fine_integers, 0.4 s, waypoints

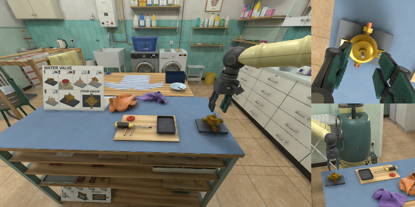R 640 -261 143, 0 1 -100, -1 100 1, 47. Camera 139 7 474, 83 7 -55, 9 -100 0
63993,-26112,14340,181,-31378,-146,4686

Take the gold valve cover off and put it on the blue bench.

64119,-26145,12261,213,-31377,-81,3786
